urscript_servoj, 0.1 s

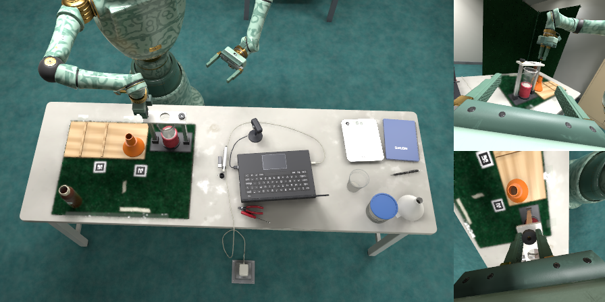R joints 104 38 -105 104 121 -93 -151, 469 -166 275, 0 1 -100, -90 44 1, 26. L joints 73 71 -115 107 -130 -54 35, 409 196 255, 37 -93 2, -93 -37 1, 110. Torso joints 342. Base. Camera 1413 -251 1801, -38 18 -91, 44 90 0
servoj([1.8098, 0.6687, -1.8298, 1.8209, 2.1106, -1.6218, -2.6384]) # right
rq_move(195) # right
servoj([1.2764, 1.2318, -2.0124, 1.8665, -2.2746, -0.9418, 0.6088]) # left
rq_move(0) # left
set_torso([0.342])
set_base([0.000, 0.000, 0.0000])

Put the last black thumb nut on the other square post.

servoj([1.8009, 0.6375, -1.8414, 1.7986, 2.1050, -1.6298, -2.6255]) # right
rq_move(254) # right
servoj([1.2768, 1.2324, -2.0124, 1.8686, -2.2750, -0.9396, 0.6072]) # left
set_base([0.000, 0.000, 0.0001])
